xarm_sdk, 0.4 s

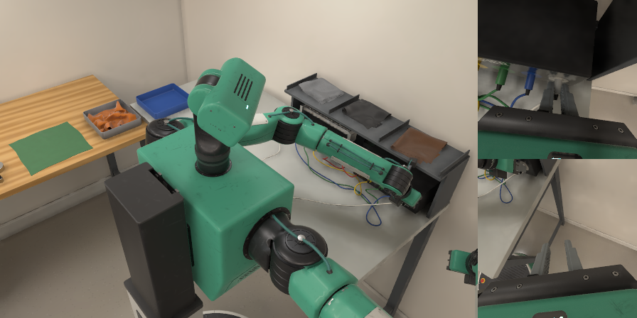R 495 -441 1009, 48 33 -81, 55 -83 -1, 26. L 714 -170 891, 59 0 -81, 1 -100 0, 13. Base. Camera -343 -571 1891, 49 59 -64, 77 -64 0
right.set_servo_cartesian([495.5, -440.8, 1009.2, -179.1, -35.9, 33.0])
right.set_gripper_position(203)
left.set_servo_cartesian([713.6, -170.3, 891.3, 179.8, -36.2, 0.6])
left.set_gripper_position(97)
base.move(0.0, 0.0, 0.0)

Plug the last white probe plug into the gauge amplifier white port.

right.set_servo_cartesian([496.0, -440.9, 1009.0, -179.0, -35.9, 33.0])
left.set_servo_cartesian([719.1, -170.0, 888.8, 179.5, -38.1, 1.1])
left.set_gripper_position(1)
